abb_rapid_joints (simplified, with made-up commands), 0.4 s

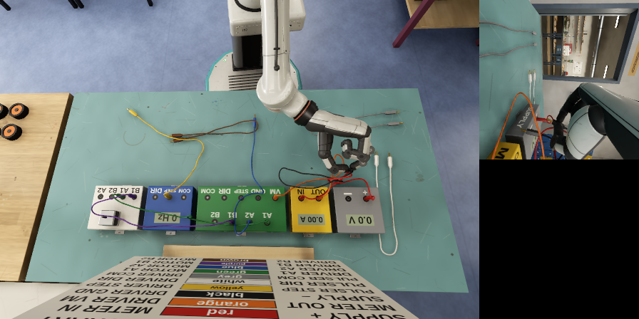R joints 1 37 93 -65 -59 10, 828 181 133, 82 21 -53, -13 97 20, 0, tips 25 53 155, 26 77 157, 9 64 88, -15 61 79, -32 60 72. Torso joints 495. Base. Camera 983 -98 774, -32 -2 -95, 7 100 -5
MoveAbsJ [0.6,36.6,92.5,-65.2,-59.0,9.5], v10, fine, tool0;
g_MoveTo 0.0;
Set_thumb [24.7,52.9,154.8];
Set_index [26.2,76.9,156.7];
Set_middle [9.1,63.8,88.5];
Set_ring [-14.8,60.9,79.2];
Set_little [-31.6,59.8,71.7];
Set_torso [495.0];
Set_base [0.0,0.0,0.0];

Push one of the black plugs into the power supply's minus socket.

MoveAbsJ [-0.9,39.6,91.7,-57.8,-57.5,-8.5], v80, fine, tool0;
Set_thumb [24.7,58.9,151.8];
Set_index [26.9,71.4,153.9];
Set_middle [9.1,63.8,88.9];
Set_ring [-14.2,61.5,79.8];
Set_little [-30.9,59.4,72.0];
Set_base [-0.1,0.2,0.0];
